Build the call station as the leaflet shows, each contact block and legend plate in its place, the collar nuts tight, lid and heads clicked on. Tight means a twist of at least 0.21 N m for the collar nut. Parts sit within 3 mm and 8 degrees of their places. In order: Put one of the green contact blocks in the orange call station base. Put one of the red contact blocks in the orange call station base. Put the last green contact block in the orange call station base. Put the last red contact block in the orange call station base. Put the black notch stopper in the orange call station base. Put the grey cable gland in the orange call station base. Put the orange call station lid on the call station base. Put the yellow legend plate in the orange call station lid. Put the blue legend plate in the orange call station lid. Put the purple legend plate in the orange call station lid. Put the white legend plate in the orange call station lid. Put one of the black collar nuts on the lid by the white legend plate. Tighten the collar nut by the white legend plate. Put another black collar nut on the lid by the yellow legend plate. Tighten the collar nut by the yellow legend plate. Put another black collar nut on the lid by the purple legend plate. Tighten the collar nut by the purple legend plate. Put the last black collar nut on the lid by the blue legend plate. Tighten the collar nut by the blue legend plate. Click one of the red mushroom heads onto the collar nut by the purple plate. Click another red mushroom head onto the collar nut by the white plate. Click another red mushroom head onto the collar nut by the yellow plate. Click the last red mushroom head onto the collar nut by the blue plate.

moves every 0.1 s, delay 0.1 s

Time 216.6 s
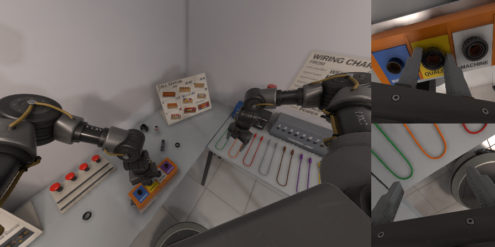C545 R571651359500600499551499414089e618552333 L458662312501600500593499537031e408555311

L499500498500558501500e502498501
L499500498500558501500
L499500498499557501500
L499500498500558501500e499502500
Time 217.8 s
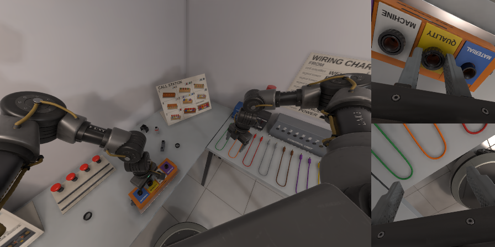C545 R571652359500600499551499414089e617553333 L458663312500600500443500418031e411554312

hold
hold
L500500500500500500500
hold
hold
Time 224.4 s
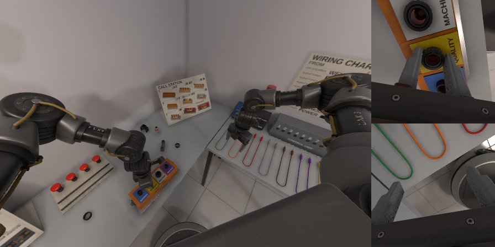C545 R571652359500600499551499414089e617553333 L458663312500600500523500403030e410555312

L498500499500559501500e499502500
L498500499500558501500
L498500499500543501500
L498500499500521501500
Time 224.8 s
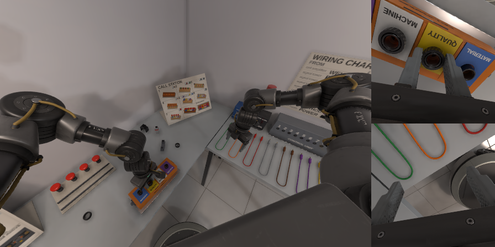C545 R571651359500600499551499414089e617553333 L458663312500600500445500417030e410554312

L498500499500505500500
hold
hold
L499500499500500500500
hold
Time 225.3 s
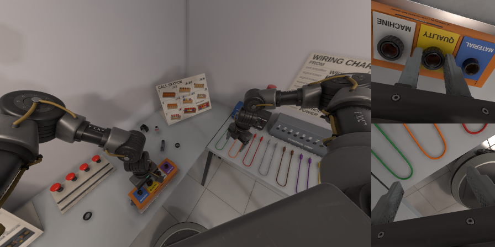C545 R571651359500600499551499414089e617553333 L458663312500600500437500423030e411554312

hold
hold
hold
L499500500500499500510
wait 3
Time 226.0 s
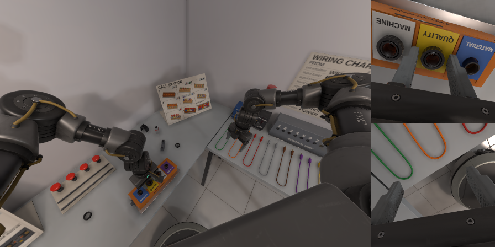C545 R571651359500600499551499414089e617553333 L458663312500600500437500423040e411554312

L500500500500489500500
L500500500500468501500
L500500500500450501500
L500500499500443500500
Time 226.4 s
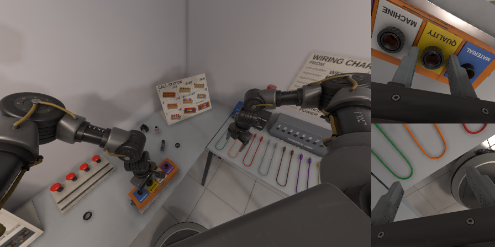C545 R571651359500600499551499414089e617553333 L458663312499600500462500408040e410555312

L500500499500442500500e494509498
L499500500500443500500
L500500500501443500500
L500500500501442500500
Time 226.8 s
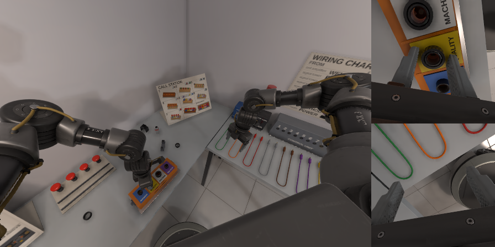C545 R571651359500600499551499414089e617553333 L458663312500600499543499410040e408559311

L500500500500442500500e496508498
L500500500500443500500
L500500500500443500500
L500500500500443500500
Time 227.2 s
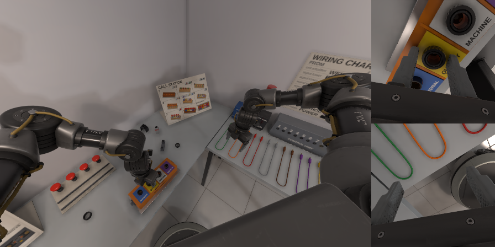C545 R571651359500600499551499414089e617553333 L458663312500600499595500470040e405563310

L500500499500442500500e497507498
L500500500500442500500
L500500500500442500500
L500500500500443500500
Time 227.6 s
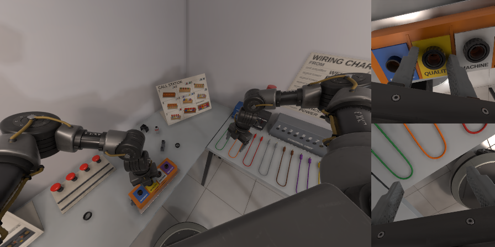C545 R571651359500600500551499414089e617553333 L458663312501600499586500551040e403567309

L500500500500442500500e502497501
L500500500500443500500
L500499500500442500500e500500500
L500500499500442500500e500501500
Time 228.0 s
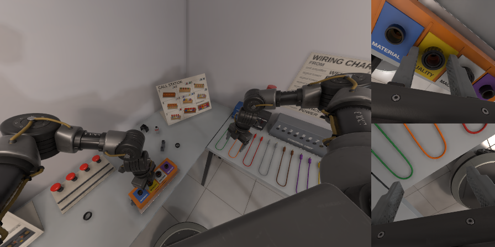C545 R571651359500600499551499414089e617553333 L458663312501600500521500598040e403568309

L500500500500443500500e504495502
L500500500500442500500
L500500500500442500500
L499500499500442500500e501501500
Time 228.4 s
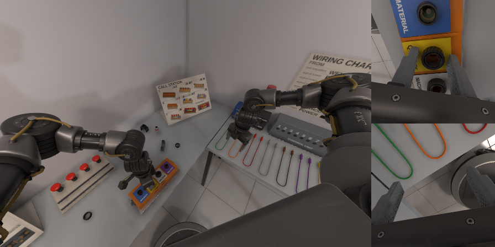C545 R571651359500600499551499414089e617553333 L458663312500600500442500582040e403567309

L499500500500452500500e504491503
L500500500500474500500
hold
hold
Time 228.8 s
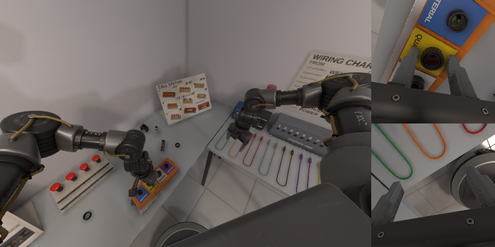C545 R571651359500600499551499414089e618553333 L458663312500600501409500540040e404566309

hold
L499500500500500500460
hold
hold
hold
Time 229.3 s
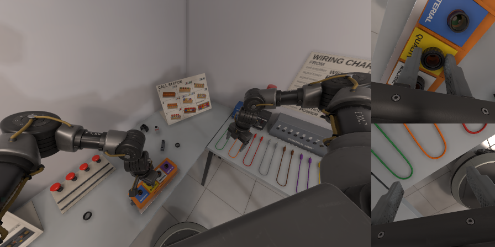C545 R571651359500600499551499414089e618553333 L458663312500600500408500540031e404566309

L500500500500510500500
L500500500500530500500
L500500500500546500500
L500500500500552500500e503491502
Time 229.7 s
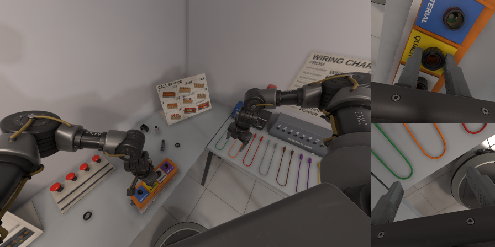C545 R571651359500600499551499414089e618553333 L458663312500600500417500556031e404566309

L500500500500553500500
L500500500500553500500
L500500499500553500500e506489503
L500500499500552500500
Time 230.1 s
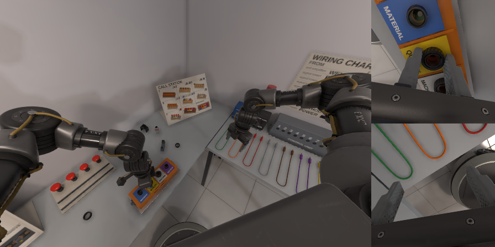C545 R571651359500600500551499414089e617553333 L458663312501600500479500598031e405563310

L500500499500553500500
L500500499500554500500
L500500499500553500500
Re501500500 L500500499500553500500e507490503
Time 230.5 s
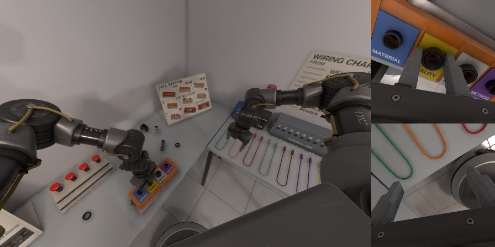C545 R571651359500600499551499414089e618552333 L458662312501600500552500586031e407558311

L500500498500553500500
L500500498500552500500
L499500498500553500500
L499500498500553500500e501499501
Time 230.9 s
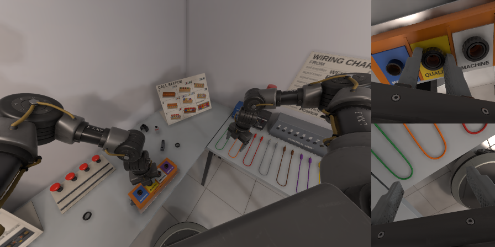C545 R571651359500600499551499414089e617553333 L458663312501600500596500527031e409555311

L499499498500553500500
L499499498500554500500
L499499498500554501500e499502500
L499499498500553501500
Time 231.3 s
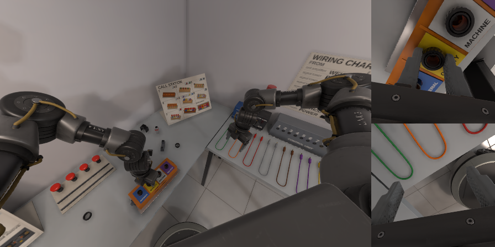C545 R571651359500600499551499414089e617553333 L458663312500600500588499452031e411554312

L498499498500552500500
L498500498500553500500e502498501
L498500499500551501500e497504500
L498500499500544501500
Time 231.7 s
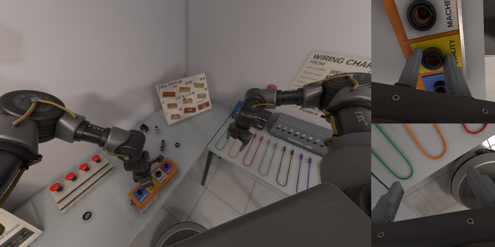C545 R571651359500600499551499414089e617553333 L458663312500600500531500405031e410554312

L498500499500536501500
L498499499500527501500
L498499499500518501500
L499499499500509500500
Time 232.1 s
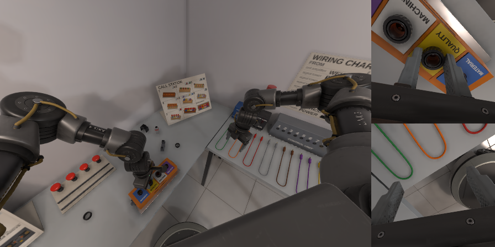C545 R571651359500600499551499414089e617553333 L458663312500600500479500402031e411554312

hold
hold
L500499499500507500500
L500499499500513500500
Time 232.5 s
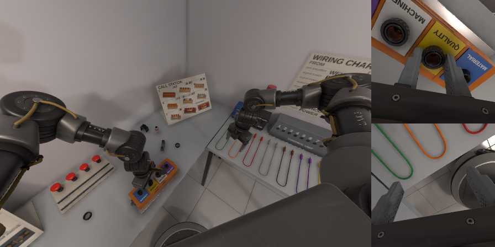C545 R571651359500600499551499414089e618553333 L458663312500600500471500404031e411554312

L500499499500510500500
L500500498500504500500
hold
hold
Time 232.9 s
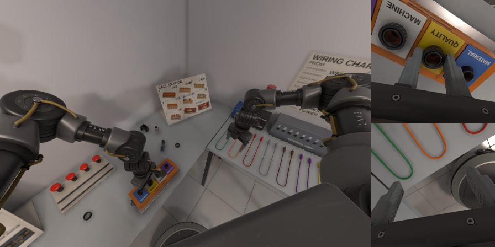C545 R571651359500600499551499414089e617553333 L458663312500600500460500408031e411554312

L500500498499506500500e496505499
L500500498499511500500e495508499
L500500498500514500500
L500500499500513500500
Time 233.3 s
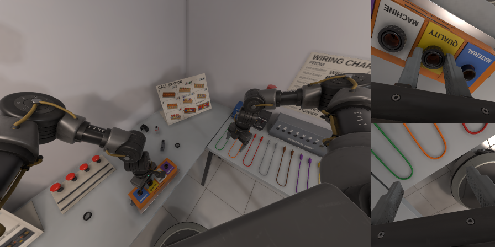C545 R571651359500600499551499414089e617553333 L458663312500600500453500412030e410555312

L500500499500509500500
hold
hold
R500500500500500500460 L500500498500502500510
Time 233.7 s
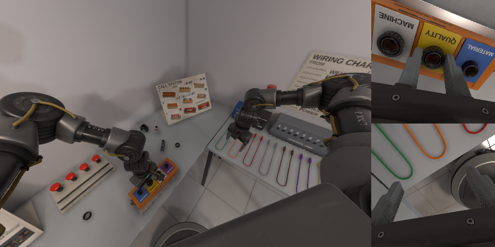C545 R571651359500600499551499414089e618553333 L458663312500600500444500417030e410555312

R500500500500500500460
R500499499500500500460
R500499499500500500467
hold
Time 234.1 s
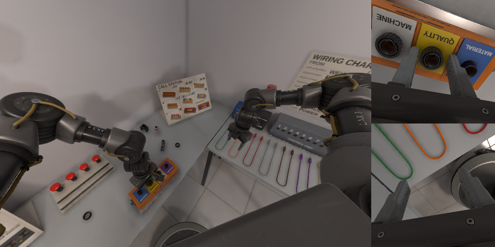C545 R571651359500600499551499414062e618553333 L458663311500600500442500418040e410555312

hold
hold
hold
R498500500500498500500 L500497500
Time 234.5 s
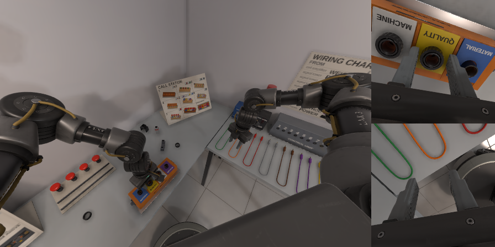C545 R571651359500600499551499414044e618553333 L458663311500600500442500418040e410555312

R488501502500490500500 L499487500500499500500
R477502505500480500500 L496477499500496500500
R464502508500468500500 L483476493500483500500
R455502509500460500500e458495523 L469482486500469500500
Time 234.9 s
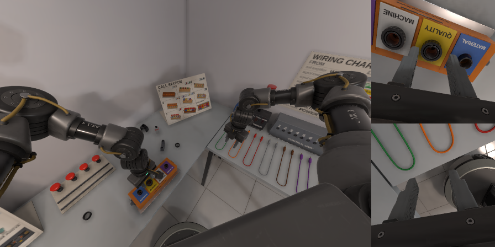C545 R565652360500600499567499426044e613553336 L456656311500600501446501416040e409551311

R448502510501455500500 L459491480499458500500
R447502511501454500500 L455499479500454500500
R447504511500453500500 L454503478500452500500
R448503511500453500500 L455503479500452500500
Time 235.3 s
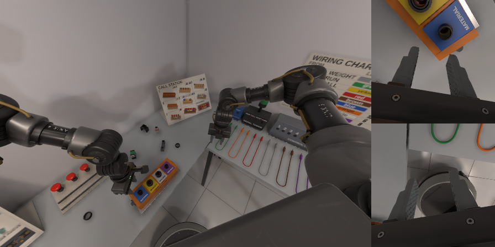C545 R544654365501600500598499482044e595553346 L440654304499600500504500400040e393549305

R448503511500453501500e447496511 L456503479500452499500e450511464
R448503511500453501500 L455503478500453500500e452513460
R448502511501453500500 L454503478500453500500
R448502510501453500500 L455503478500452500500
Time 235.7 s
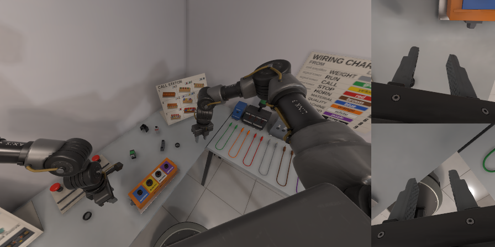C545 R522654370500600499588500548044e573551351 L421655295500600500567500425040e372552290

R448503511500453501500 L455503479500452500500e459510447
R449505511500453501500e446507495 L456504479500453500500e465510445
R450508511501455500500e448514493 L457508480500455500500e470508446
R455513509501459500500e453522490 L460512481500459500500
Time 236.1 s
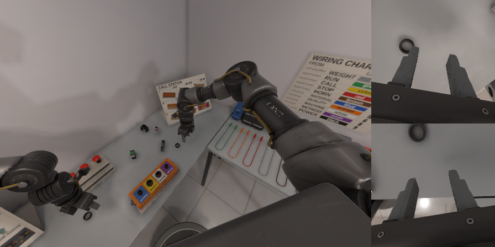C545 R501657375500600500539500592044e549552351 L402657286500600500599500485040e355556269

R468517507500471500500 L471516487500469501500
R483519503500484500500 L484519492500482501500
R494512502500493501500 L494512497
R499505501 L499504499500498500500
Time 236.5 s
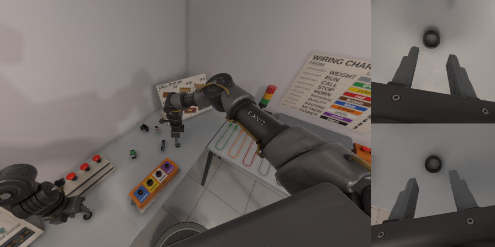C545 R489663377501600500503500600044e533560347 L391664282500600500597500524040e349560255

hold
hold
R501509500501500500500
R501519500
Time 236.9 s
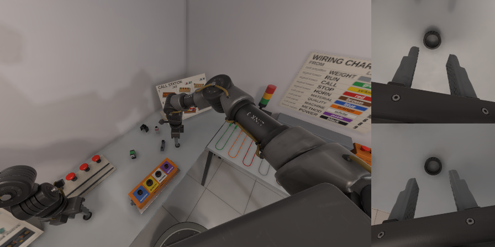C545 R489664377500600500502500600044e532561347 L391664282500600500597500524040e348561254

R501527499e497526496
R501529499e497531495
R502525500
R501518500
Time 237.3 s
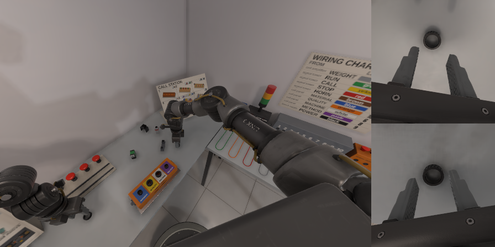C545 R489675377500600500502500600044e531570345 L391664282500600500597500524040e348561254

R500509500
R500503500
hold
hold
R500500500500500500460
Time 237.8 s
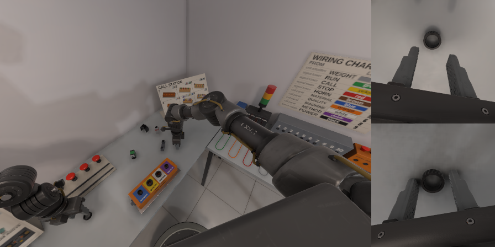C545 R489678377500600500502500600044e530574344 L391664282500600500597500524040e348561254

R500500500500500500460
R500500499500500500461
hold
R500498500
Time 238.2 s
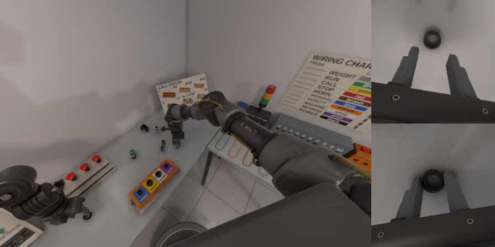C545 R489678377500600500502500600030e530574344 L391664282500600500597500524040e348561254

R500488500
R500476500
R500463499500499500500
R499456496500497500500
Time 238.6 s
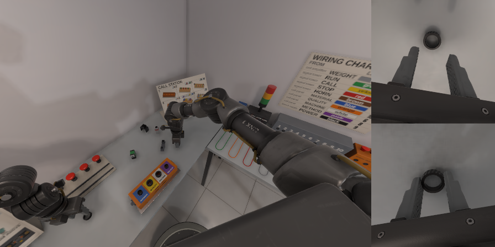C545 R489674377500600501502499600030e532570345 L391664282500600500597500524040e348561254

R496458485500489499500
R493467473499480499500
R491482465499474500500
R490492462499472500500
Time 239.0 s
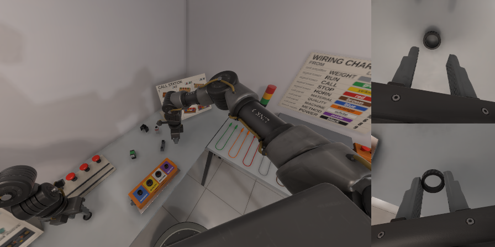C545 R487658371500600501487499599030e535557348 L391664282500600500597500524040e348561254

R489497461500472500500
R489497462500472500500
R489498461499472500500
R490497461499472499500
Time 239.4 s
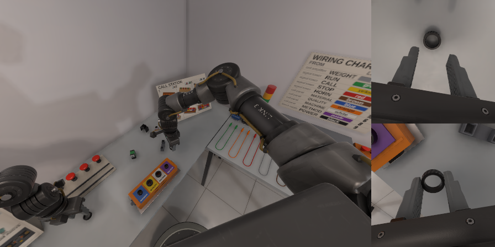C545 R483655356500600501449499586030e534552347 L391664282500600500597500524040e348561254

R490497462500472500500
R490498463500473500500
R492503469500478500500
R493508476500483500500
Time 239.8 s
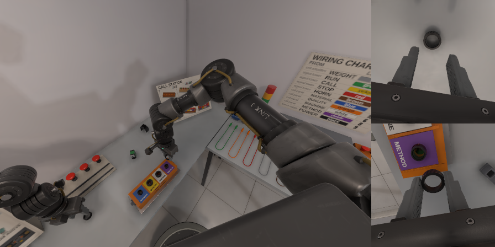C545 R478654340500600501419499559030e528548345 L391664282500600500597500524040e348561254

R496512486499489500500
R498513494
R500509499
R500504499500500500500
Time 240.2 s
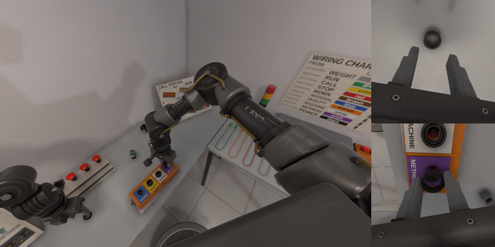C545 R476658333500600500410500544030e524551344 L391664282500600500597500524040e348561254

R500500500
hold
hold
R501501500
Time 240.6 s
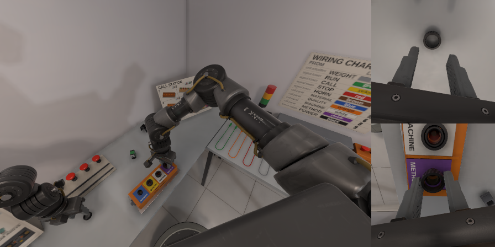C545 R476659333500600500410500544030e523552344 L391664282500600500597500524040e348561254

hold
R501502500
R500502500
R500503500
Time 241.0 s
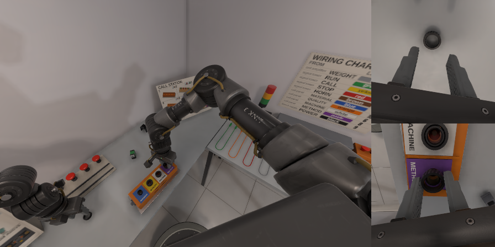C545 R476660333500600500410500544030e524552344 L391664282500600500597500524040e348561254

R500503500
R500504500
R500504499
R500504499
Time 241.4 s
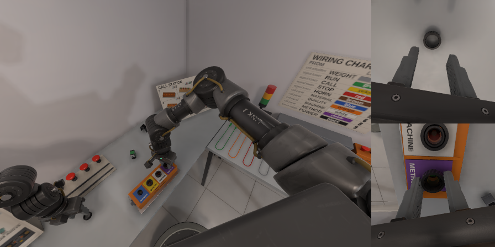C545 R476661333500600500410500544030e523553344 L391664282500600500597500524040e348561254

R500503499
R500500500
hold
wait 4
R499500499500523499500
